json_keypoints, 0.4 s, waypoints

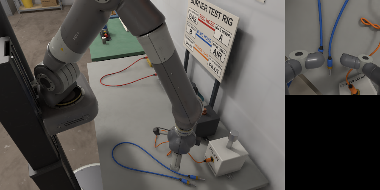R 376 -331 105, -2 3 -100, 72 70 1, 23, tips 0 -24 158, 30 123 159, 0 22 160, -30 122 159. Base. Camera 60 -673 804, 34 69 -64, 89 -46 -2
{"arm": {"points": [378.3, -334.2, 224.6, 360.9, -346.0, 104.5, 391.8, -316.0, 104.8], "thumb": [0.0, -24.4, 157.6], "index": [30.3, 122.9, 158.7], "middle": [0.0, 22.0, 159.8], "ring": [-30.3, 122.1, 159.3]}, "base": [0.0, 0.0, 0.000]}

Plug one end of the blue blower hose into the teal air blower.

{"arm": {"points": [369.6, -373.0, 183.1, 355.5, -383.3, 62.5, 389.7, -357.6, 63.9], "thumb": [0.0, -24.1, 157.5], "index": [30.3, 124.3, 157.6], "middle": [0.0, 21.8, 159.7], "ring": [-30.3, 125.1, 156.4]}, "base": [0.1, 0.0, -0.001]}
